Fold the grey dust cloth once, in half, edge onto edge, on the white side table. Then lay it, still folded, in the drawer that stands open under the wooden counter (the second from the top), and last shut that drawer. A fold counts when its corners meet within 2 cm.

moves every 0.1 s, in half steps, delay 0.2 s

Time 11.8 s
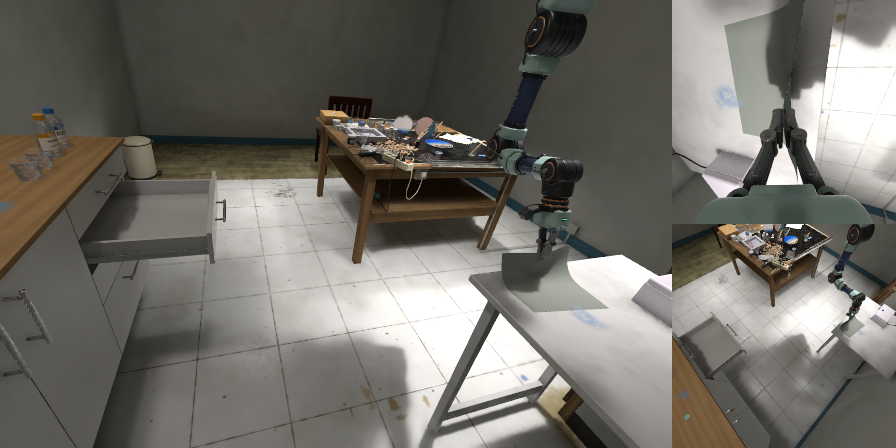C530 R665613429506597475474525593001e662567522

R515510447539500509500
R516522444536502508500
R516532442531502508500
R514540449526502506500
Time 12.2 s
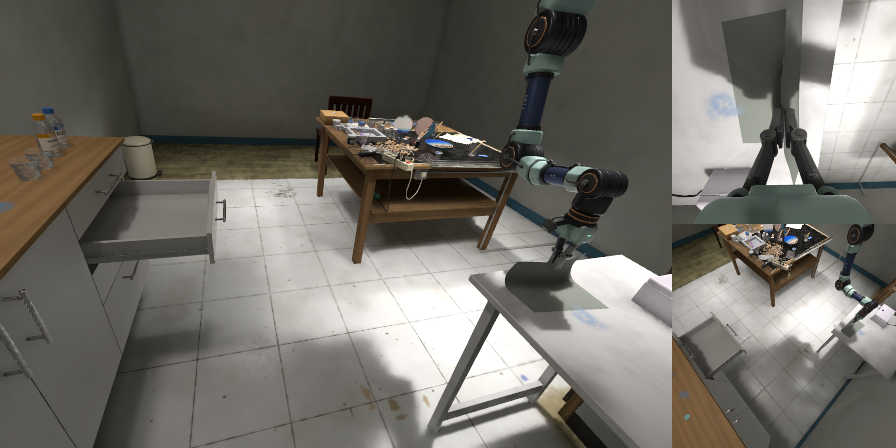C530 R668613419499600503474497596001e663565497

R513540454521502506500
R511536461515500505500
R511532464510500502500
R508530467508500501500
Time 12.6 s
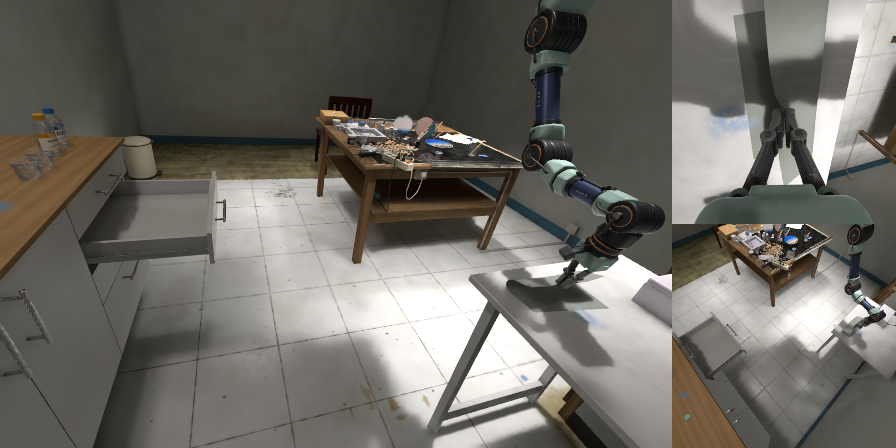C530 R671622408494597522476477594001e666556473

R508528469508500501518
R507518481
R502506493501500502500
hold
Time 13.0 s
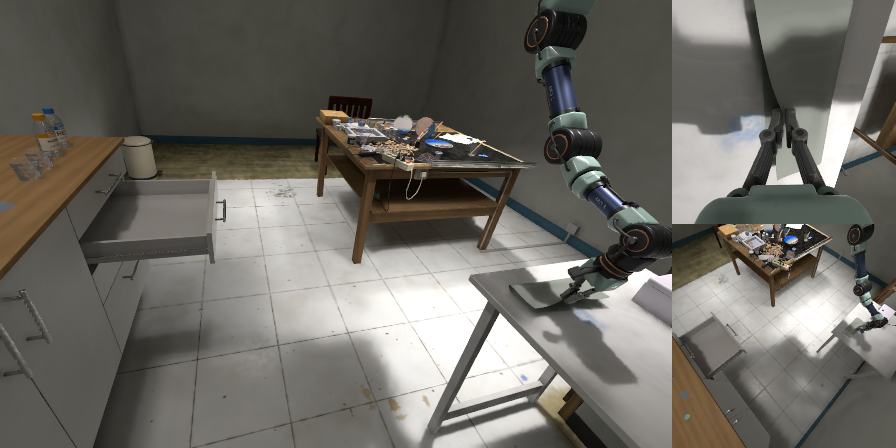C530 R673628402493596529476470592006e669544457

R500498500
R502480496
R504458489
R506446482
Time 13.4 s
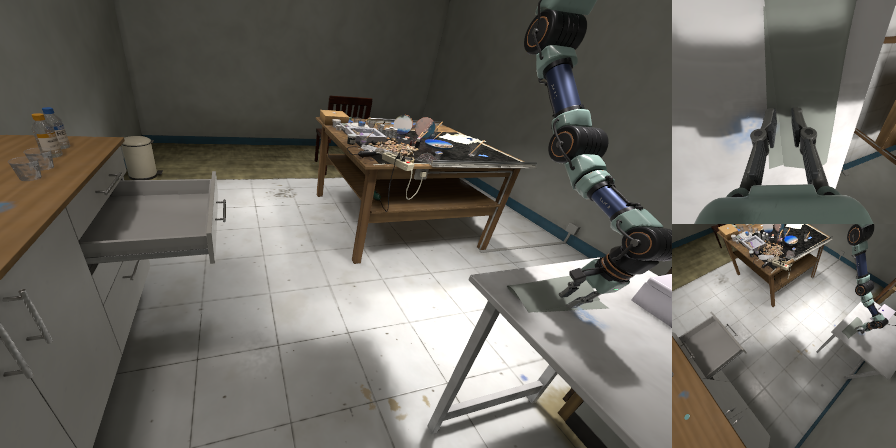C530 R673627402492595529476470592020e669541454

R504446483
R502464490
R500484497
hold
